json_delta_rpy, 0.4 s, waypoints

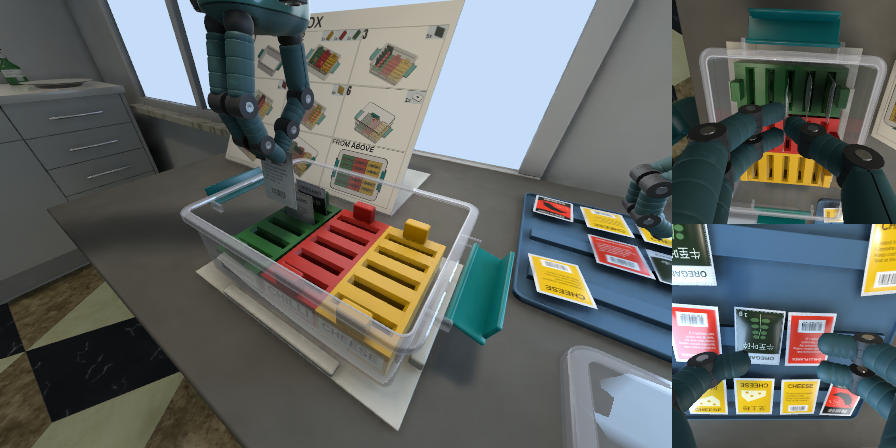R 469 -271 55, 7 5 -100, 20 98 6, 47, tips 0 -33 129, 12 31 131, -12 31 130. L 408 144 135, -6 2 -100, 93 -35 -6, 0, tips 0 8 145, 12 -7 146, -12 -7 147. Base. Head 15 35. Camera 193 23 210, 79 21 -58, 26 -97 0

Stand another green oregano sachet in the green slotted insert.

{"right": {"position": {"x": 2.1, "y": -22.8, "z": -10.2}, "rotation": {"roll": -2.7, "pitch": 4.1, "yaw": -9.4}, "thumb": {"thumb_x": 0.0, "thumb_y": -0.1, "thumb_z": 0.0}, "index": {"index_x": 0.0, "index_y": 0.0, "index_z": -0.2}, "middle": {"middle_x": 0.0, "middle_y": 0.4, "middle_z": -0.1}}, "left": {"position": {"x": 0.4, "y": 0.0, "z": -15.5}, "rotation": {"roll": -0.1, "pitch": -0.1, "yaw": -0.2}, "thumb": {"thumb_x": 0.0, "thumb_y": -7.5, "thumb_z": -3.7}, "index": {"index_x": 0.0, "index_y": 5.9, "index_z": -2.7}, "middle": {"middle_x": 0.0, "middle_y": 6.5, "middle_z": -2.6}}, "head": {"pan": 0.0, "tilt": -0.2}}
